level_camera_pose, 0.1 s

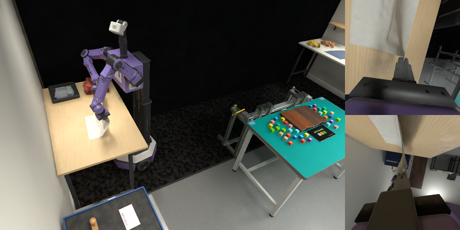R -530 1239 1592, 29 38 -88, 83 35 43, 2. L -410 1247 1339, 20 92 34, 84 -34 43, 2. Base. Camera 2219, 5 65 76, 100 -8 0
R368810648529538412583535543002 L398812585520592534584466543002 B500500500

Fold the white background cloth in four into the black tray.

R374815651527537411581541541000 L404817588527589537581459541000
